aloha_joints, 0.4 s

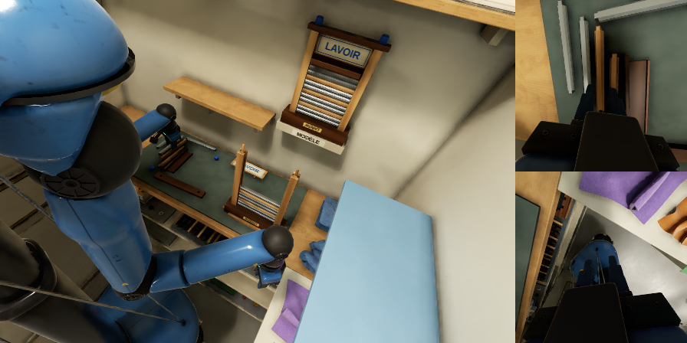R joints 35 -8 118 0 -110 0, 320 -385 981, 0 0 -100, -58 -82 0, 26. L joints 10 3 96 -13 -87 -8, 488 338 935, 16 26 -95, 7 -97 -25, 24. Torso joints 831. Base. Camera 39 -481 1696, 59 40 -70, 67 -73 15
[0.172, 0.056, 1.669, -0.229, -1.512, -0.133, 0.26, 0.616, -0.147, 2.066, 0.002, -1.923, -0.001, 0.28, 0.831, 0.000, 0.000, 0.000]

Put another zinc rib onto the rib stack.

[0.317, 0.224, 1.405, -0.257, -1.444, -0.047, 0.26, 0.617, -0.147, 2.066, 0.002, -1.923, -0.003, 0.28, 0.831, 0.000, 0.000, 0.000]
